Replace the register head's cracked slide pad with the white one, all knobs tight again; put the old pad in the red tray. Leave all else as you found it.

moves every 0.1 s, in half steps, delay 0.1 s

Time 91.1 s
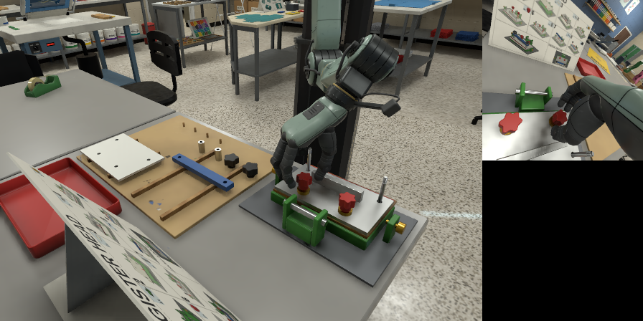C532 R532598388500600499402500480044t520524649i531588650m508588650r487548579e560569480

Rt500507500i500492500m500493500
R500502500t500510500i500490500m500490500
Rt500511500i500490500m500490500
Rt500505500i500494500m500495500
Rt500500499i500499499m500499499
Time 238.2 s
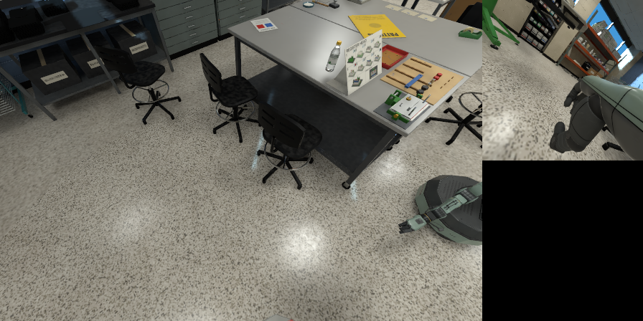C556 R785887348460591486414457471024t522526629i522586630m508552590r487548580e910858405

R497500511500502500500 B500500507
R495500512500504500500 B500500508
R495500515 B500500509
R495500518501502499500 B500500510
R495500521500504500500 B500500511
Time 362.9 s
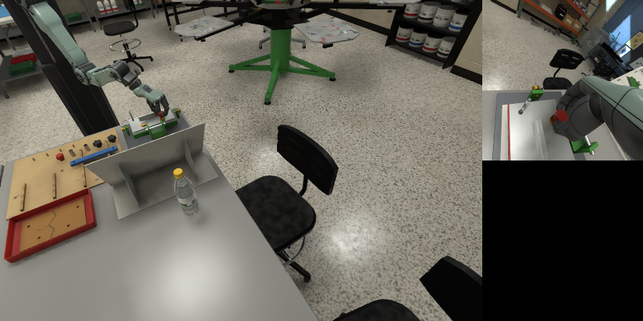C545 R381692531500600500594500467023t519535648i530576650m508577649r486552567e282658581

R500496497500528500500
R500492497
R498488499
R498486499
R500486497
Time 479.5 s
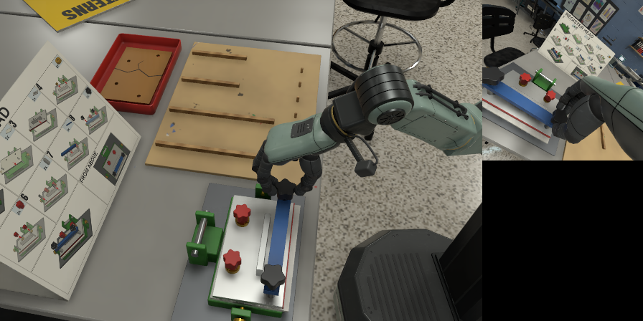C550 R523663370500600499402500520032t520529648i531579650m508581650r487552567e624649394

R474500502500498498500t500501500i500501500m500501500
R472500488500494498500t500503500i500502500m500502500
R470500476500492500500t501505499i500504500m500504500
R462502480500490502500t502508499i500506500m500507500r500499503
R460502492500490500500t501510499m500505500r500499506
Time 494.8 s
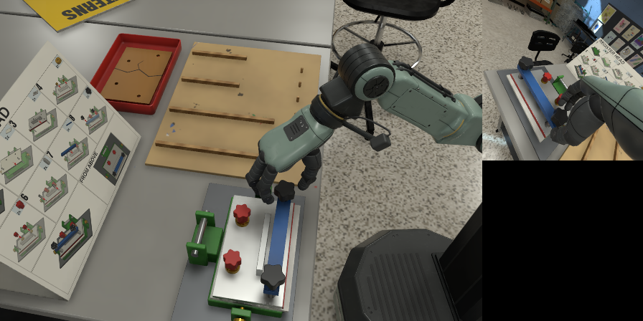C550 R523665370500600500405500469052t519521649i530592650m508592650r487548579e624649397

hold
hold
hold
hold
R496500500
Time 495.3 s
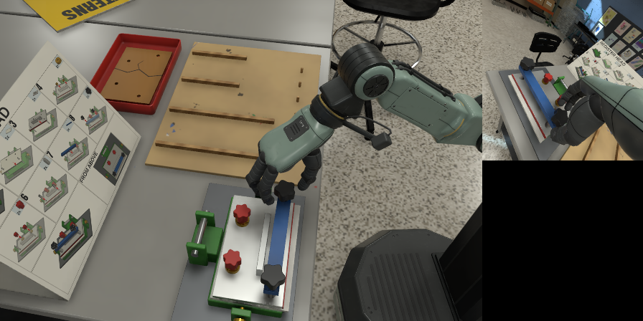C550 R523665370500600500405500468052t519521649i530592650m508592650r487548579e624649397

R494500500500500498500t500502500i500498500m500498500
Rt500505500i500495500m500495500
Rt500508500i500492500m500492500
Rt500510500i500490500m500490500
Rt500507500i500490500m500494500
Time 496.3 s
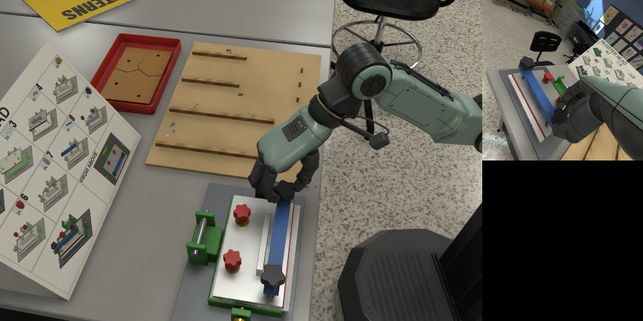C550 R523665370501600500405501469030t519531648i530580649m508580648r487549576e624649397

R496496500500540500500r500500497
R494496500502550500500t505533489r500501497
R494498500502552500500t508533489m500486495r500501497
R496498502500552502500r500501497
R496498504500554502500t514533488r500501497
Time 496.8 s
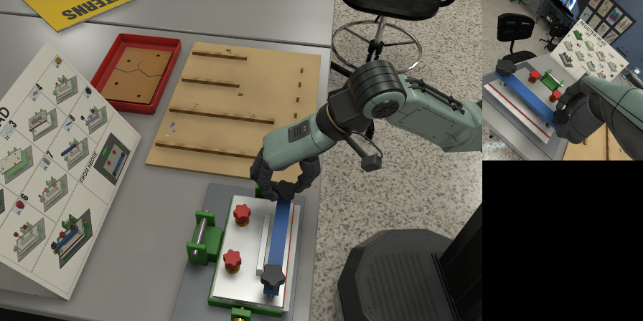C550 R523665369501600500400501507027t511532648i532578649m508579648r487550571e625649395

R496496500500554500500t515533489
R496496498502552500500t517533489m499488496r500501498
R496496498502554500500
R496496498500552500500t523533489i496488496m499487495r500501499
R496496498500534500500
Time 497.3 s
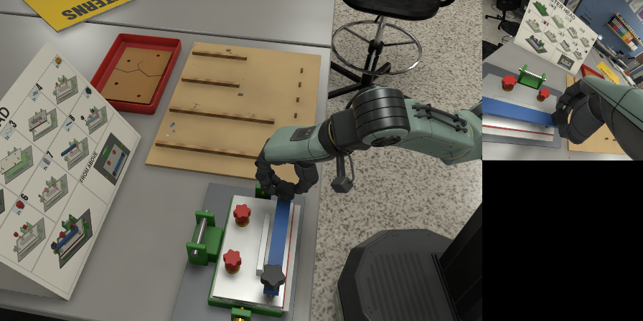C550 R523665370500600499417500556023t505535646i532577649m508577648r487551567e620647390

Rt528531490
Rt529529491m500491497
Rm500496499
R496502496500500500500t524527491m500498499
hold
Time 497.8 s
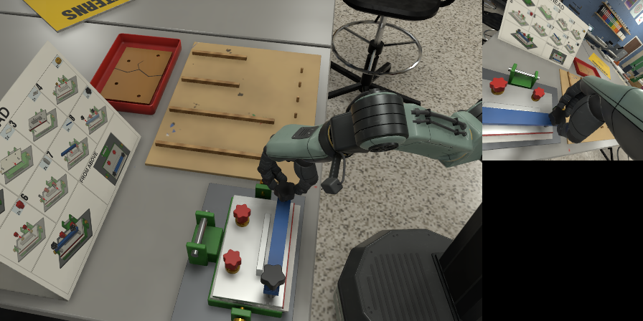C550 R524665372500600500420500560021t510535647i530579649m508572647r487552567e619647389

Rt523526491
hold
Rt516522493i498486496
R490498486t508509498i499494499m500499500
R486496482500504500500t499500500i500501500m500501500
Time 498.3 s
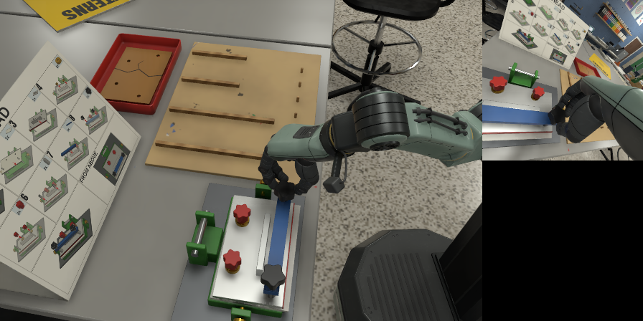C550 R524665372501600500420501560021t511535647i530580649m508572646r487552567e619647389

R486496484t501499500
R490496486i500501500m500501500
Rt506500500i500501500
Rt506500500i500503500m500502500
Rt509495501i500506500m501507500r500499502
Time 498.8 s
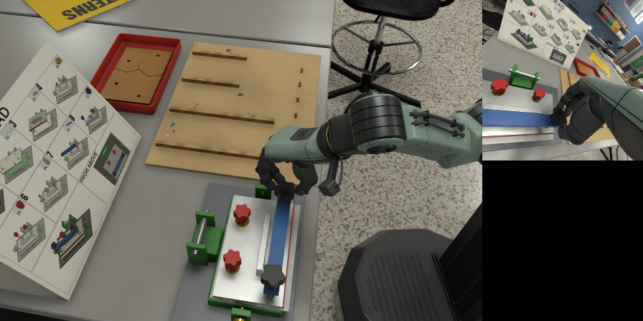C550 R523665371501600500421501561028t507531647i530581649m507575647r487552567e618647389

Rt513490502i500510501m501514502r500498506
R496486494t513489501i501510500m501517502r500499506
R498470500t506493501i501506500m501512502r500499507
R500464504t500498500m500503501r500499506
R500466504t498501500i500499500r500499505
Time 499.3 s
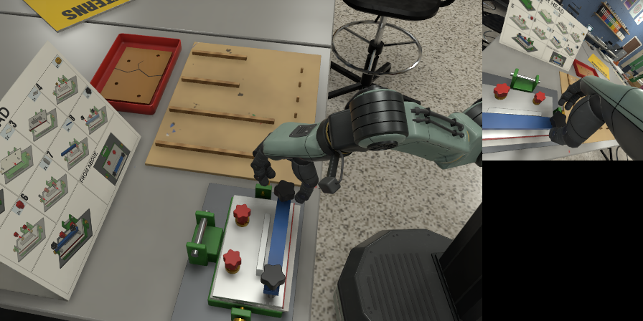C550 R522660369500600500421500561056t522519649i531593650m509594649r487549575e616646387

R502478500
R500492498m500499500
Rr500500501
hold
hold
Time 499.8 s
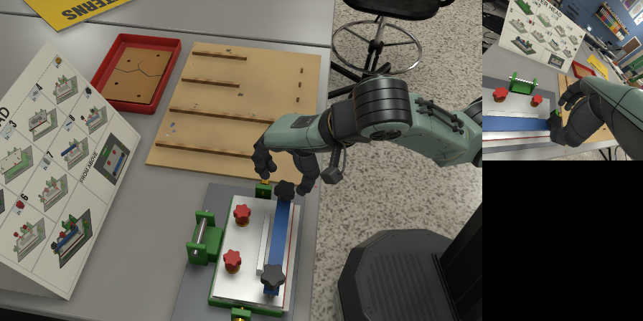C550 R522657370500600500421500561053t520520648i531592650m508592650r487549579e614646386

hold
hold
R500484500
R500468498
R500464498
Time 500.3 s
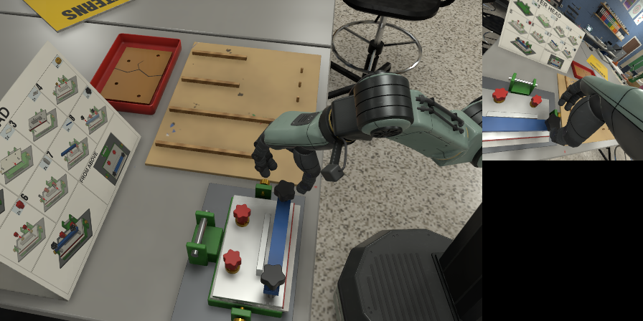C550 R522654370500600500421500561053t520520648i531592650m508592650r487549580e613645386

R502466502500498500500t500498500i500502500m500503500
R506472514500484500500t500494500i500506500m500506500
R512480526500470500500t500491500i500509500m500509500
R516484534500466500500t500489500i500510500m500510500
R518484536500466500500t500489500i500510500m500510500
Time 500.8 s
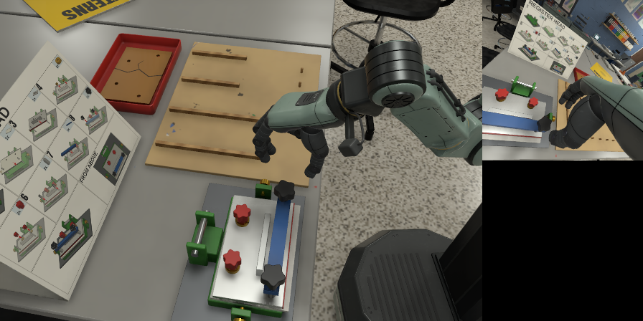C550 R525646374500600500411500545071t520511648i531601650m508601650r487549580e613646389

R516484534500464500500t500490500i500509500m500509500
R516484532500464500500
R514484532500464500500
R514484532500466500500
R516484534500466500500
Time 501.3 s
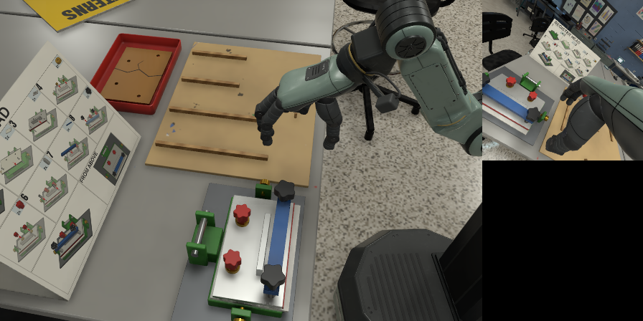C550 R529642383500600500401500512090t520501648i531610650m508610650r487549580e617647396

R516484534500464500500
R516484534500466500500
R514484530500470500500
R508490518500480500500
hold
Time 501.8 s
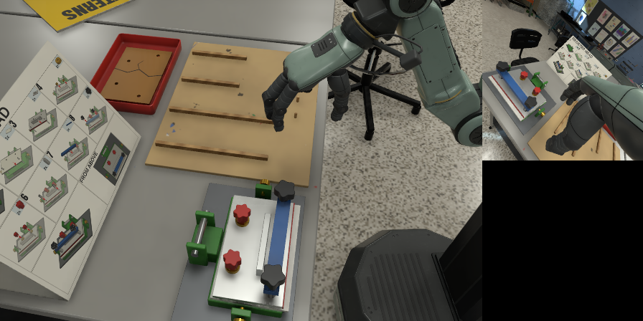C550 R533638391499600500402499483090t520501648i531610650m508610650r487549580e616647401

hold
hold
R500500500
hold
hold
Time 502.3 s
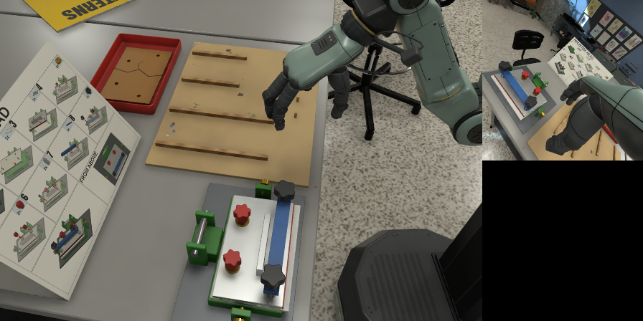C550 R533638391500600500402500483090t520501648i531610650m508610650r487549580e616647401

hold
hold
hold
hold
hold
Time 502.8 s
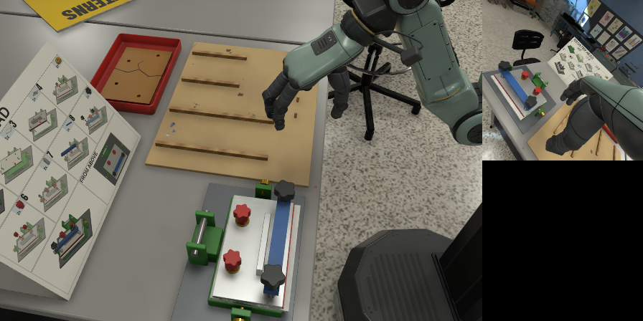C550 R533638391500600500401500483090t520501648i531610650m508610650r487549580e616647401

hold
hold
hold
hold
hold
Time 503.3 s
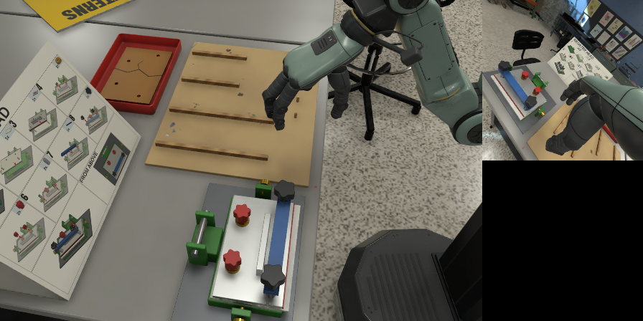C550 R533638392500600500401500483090t520501648i531610650m508610650r487549580e616647401

done
